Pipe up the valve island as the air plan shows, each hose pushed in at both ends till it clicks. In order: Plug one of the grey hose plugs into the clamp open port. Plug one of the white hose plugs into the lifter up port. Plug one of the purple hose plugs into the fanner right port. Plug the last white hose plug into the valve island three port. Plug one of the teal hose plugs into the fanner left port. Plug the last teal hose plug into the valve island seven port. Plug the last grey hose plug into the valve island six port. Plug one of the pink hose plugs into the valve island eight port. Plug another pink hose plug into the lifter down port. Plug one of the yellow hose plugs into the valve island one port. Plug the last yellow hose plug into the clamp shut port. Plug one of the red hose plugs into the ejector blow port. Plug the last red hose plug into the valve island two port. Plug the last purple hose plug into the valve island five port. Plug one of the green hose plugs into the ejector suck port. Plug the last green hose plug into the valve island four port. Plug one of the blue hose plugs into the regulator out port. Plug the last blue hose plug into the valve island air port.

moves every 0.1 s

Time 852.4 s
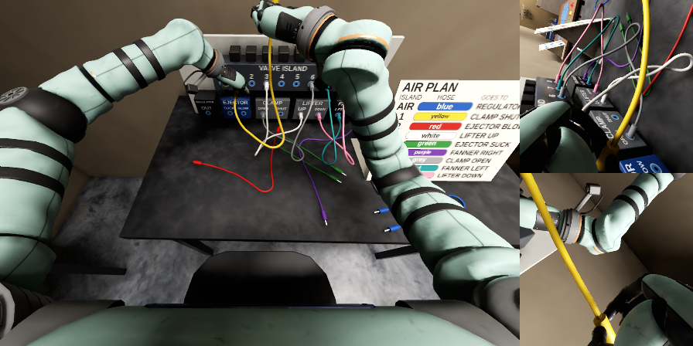C559 R507527359491492599401488490003t516527590i515548591m505538552e578585297 L482586375494590544400493502003t514473591i515452591m505462553e414548304 E500552

hold
hold
Lt501493496i501506497
hold
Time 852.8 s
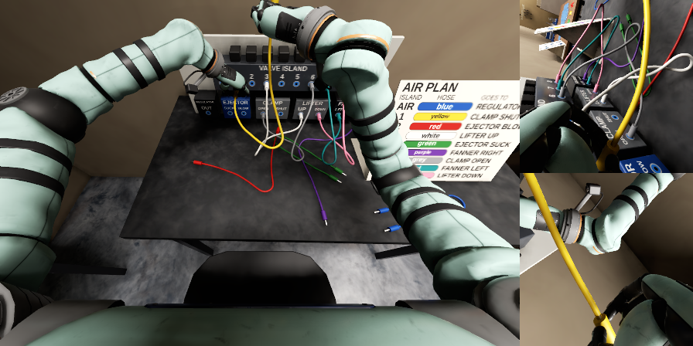C559 R507527359491492599401488490003t516527590i515548591m505538552e578585297 L482586375494590544400493502003t514473590i515452591m505462553e414548304 E500552

hold
hold
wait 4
R500498499
R500498500 L500499500
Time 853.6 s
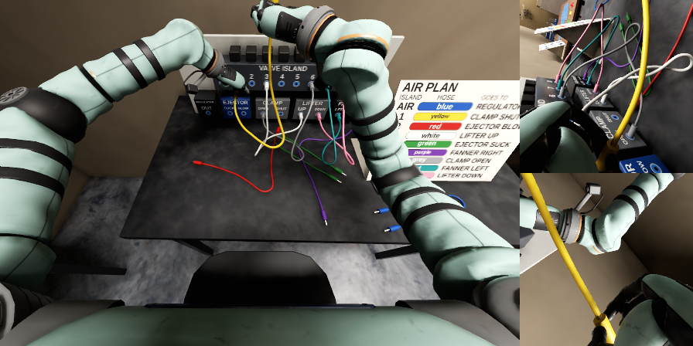C559 R507527359491492599401488490003t516527590i515548591m505538552e578585297 L482586375494589544400493502003t514473590i515452591m505462553e414548304 E500552

R500497502 L500499502
R500496504 L500499503500499500500
R500495506 L500499505
R500494507 L500499506500499500500
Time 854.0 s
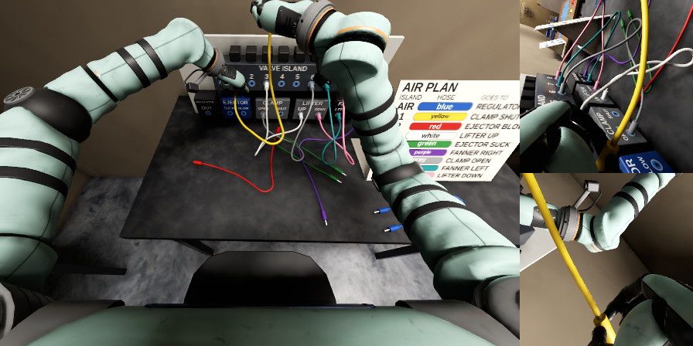C559 R507526362491492599401488490003t516527590i515548591m505538552e578583298 L482586377494590544400493501003t514473590i515452591m505462553e416548305 E500552

R500494508 L500499506
R500494508 L499500506501499500500
R500495506 L500500505501499500500
R499496504 L500499504500499500500
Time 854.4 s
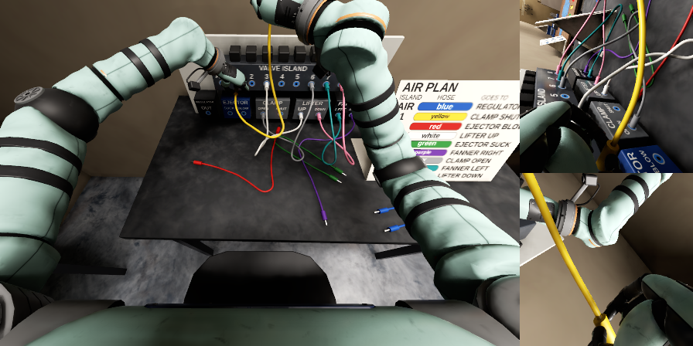C559 R507525366491492599401488490003t516527590i515548591m505538552e578580299 L482587380493590544400493500003t514473590i515452591m505462553e418549305 E500552

R499497503 L500498503
R500497502 L500498502501499500500
hold
R500498499
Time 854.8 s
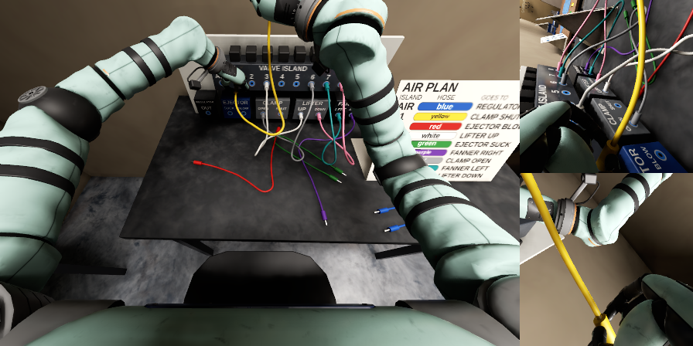C559 R506524367491492599401488490003t516527590i515548591m505538552e578580300 L482587381493589544400493498003t514473590i515452591m505462553e419549306 E500552

hold
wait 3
L501498498
hold
hold
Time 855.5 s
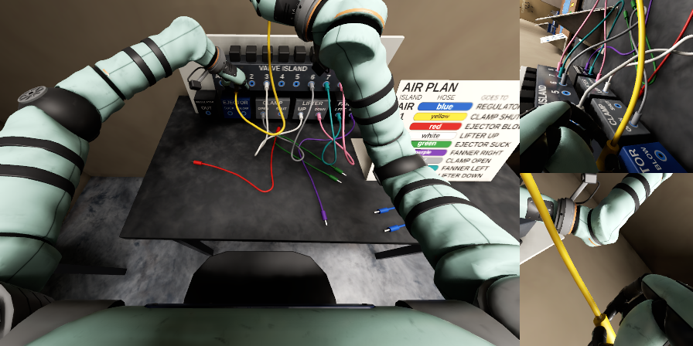C559 R506524367491492599401488490003t516527590i515548591m505538552e577579300 L482586381493589544400493498003t514473590i515452591m505462553e419549306 E500552

hold
L500499499
L500500501
L501500502
L501499502
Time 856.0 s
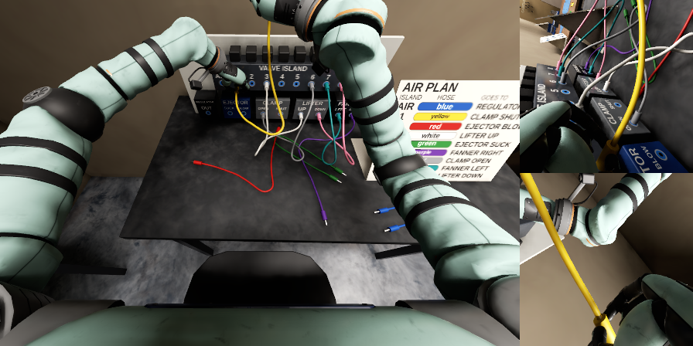C559 R506524367491492599401488490003t516527590i515548591m505538552e577579300 L482587382493589544400493499003t514473590i515452591m505462553e420549306 E500552

L500498502
L500498501t502493497i501505498
L500498501
L500498501
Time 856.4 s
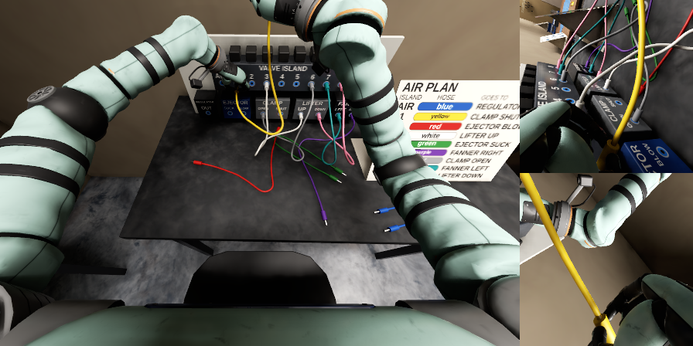C559 R506524367491492599401488490003t516527590i515548591m505538552e577579300 L482587384493589544400493498003t515473590i515451591m505462553e422549306 E500552

L500498500
hold
hold
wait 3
Rt499507496 L500498499
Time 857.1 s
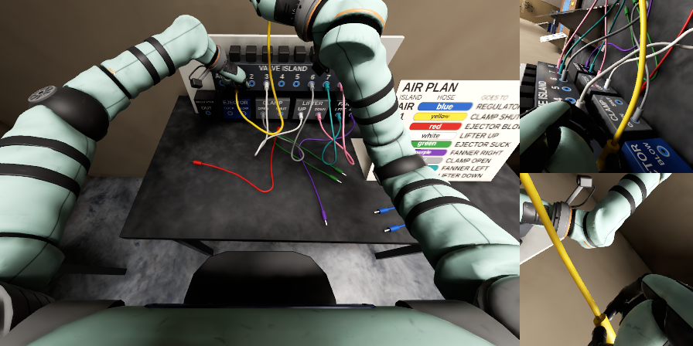C559 R506524367491492599401488490003t516527590i515548591m505538552e577579300 L482587384493589544400493498003t515473590i516451591m505462553e422549307 E500552

L500498500
L500497500
L499497500
L499498501
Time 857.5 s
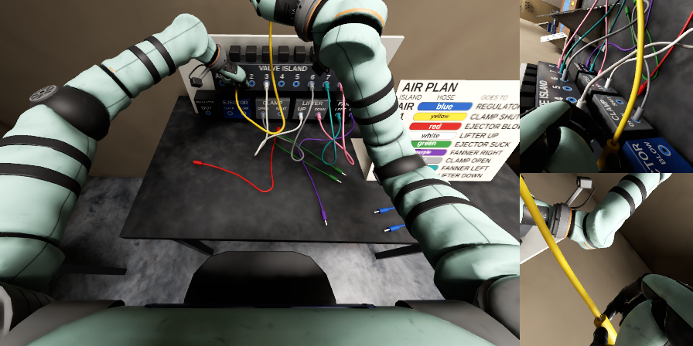C559 R506524367491492599401488490003t514527590i515548591m505538552e577579300 L482586385493589544400493498003t515473590i516451591m505462553e423549307 E500552

L500498502t501492496i501507497
L500498502t501490495i502508496
L499498502t501489494i502510495
L499498502t500487494i501511494
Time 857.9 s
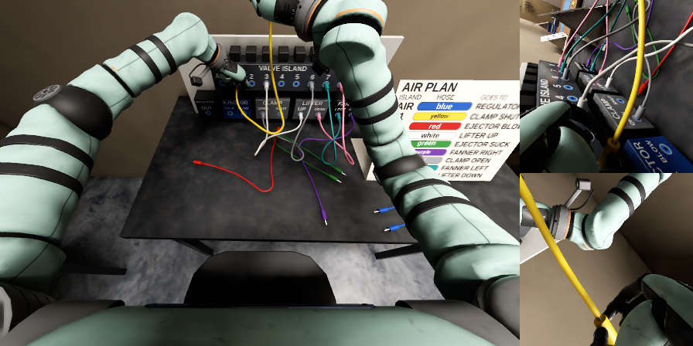C559 R506524367491491599401488490003t514527590i515548591m505538552e577580300 L482586386493589544400493498003t516472590i517451591m505462553e424549307 E500552

L500498502t500486492i501512492
Lt500484491i499513491
hold
Lt502484491
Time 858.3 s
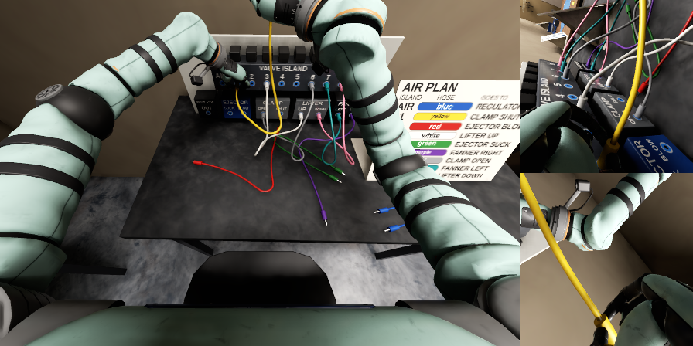C559 R506524367491492599401488490003t514527590i515548591m505538552e577579300 L482586386493589544400493499003t515472590i516451591m505462553e425549307 E500552

hold
hold
hold
hold
L499498501
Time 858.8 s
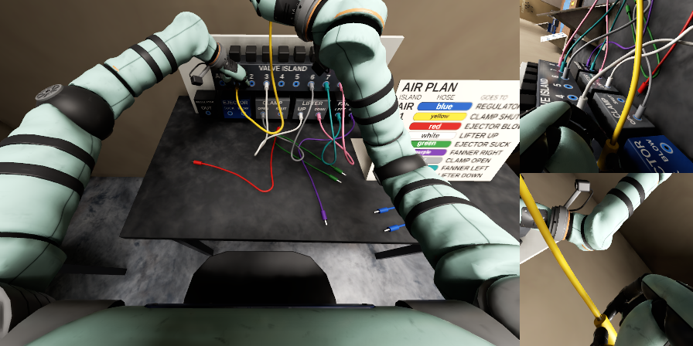C559 R506524367491491599401488490003t514527590i515548591m505538552e577580300 L482586386493589544400493499003t515472590i515451591m505462553e424549308 E500552

L499498503
L499498503
L498499504
L498499505
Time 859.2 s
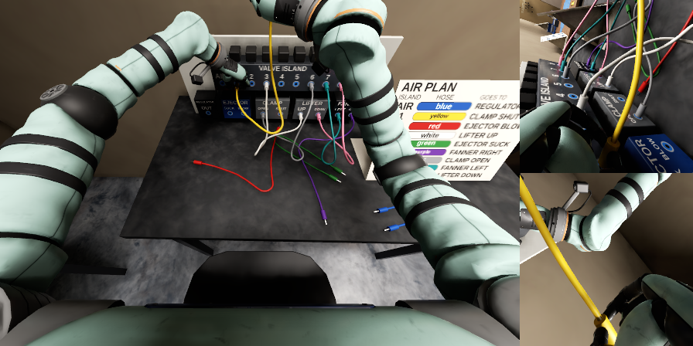C559 R506524367491491599401488490003t514527590i515548592m505538552e577580301 L482586387493589544400493499003t517472590i515451591m505462553e426549308 E500552

L499498505
L499499505
L499499505t498485492
L499499505
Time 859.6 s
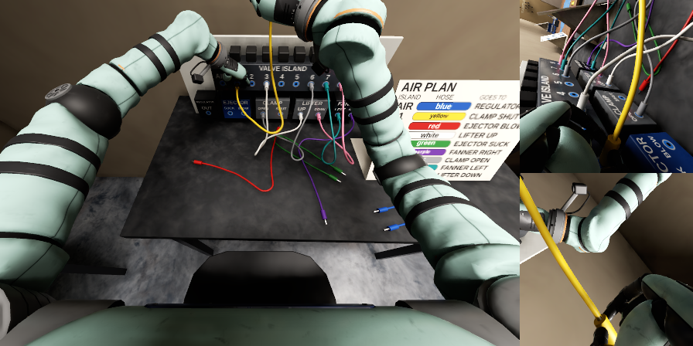C559 R506524367491491599401488490003t514527590i515548591m505538552e577580301 L482586389493589544400493499003t519472589i515451591m505462553e428549309 E500552

Rt501507497 L499499505
hold
L500500501500500500500
L500499501
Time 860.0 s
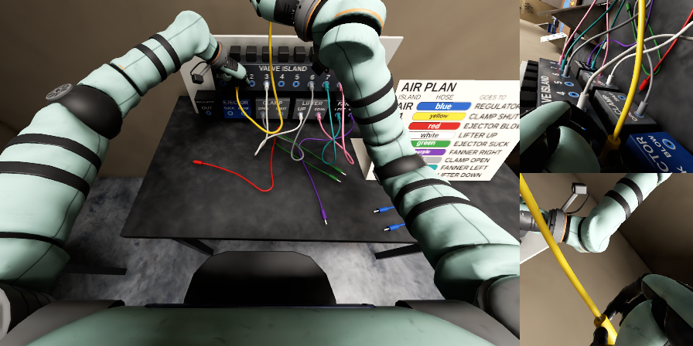C559 R506524368491491599401488490003t514527590i515548591m505538552e577580301 L482586389493589545400493499003t519472589i515451591m505462553e428549309 E500552

L500499501
hold
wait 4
L499499502
L499499503501499500500
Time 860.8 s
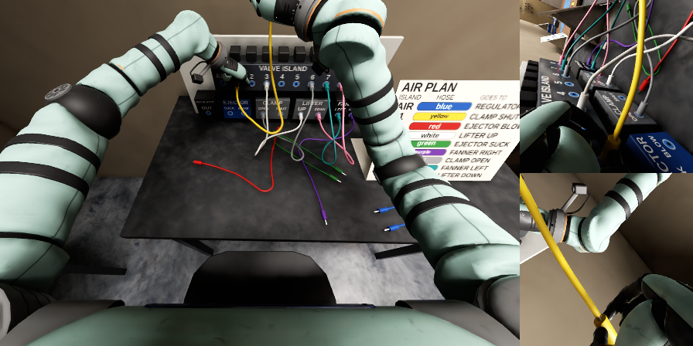C559 R506524367491491599401488490003t514527590i515548591m505538552e577580301 L482586389493589544400493499003t519472589i515451591m505462553e428549309 E500552

L500499505502499500500
L500499506502500500500
L499499506503500500500
L499500507
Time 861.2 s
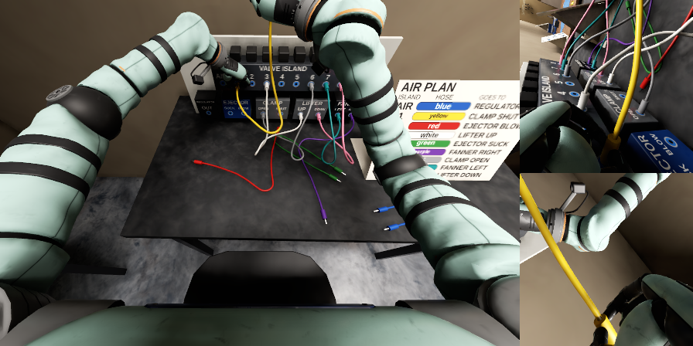C559 R506524368491491599401488490003t514527590i515548591m505538552e578580301 L482586390494588548400493499003t519472589i515451591m505462553e427550309 E500552

L499500506501499501500
L500499505
L500499505501500500500
Rt502507497
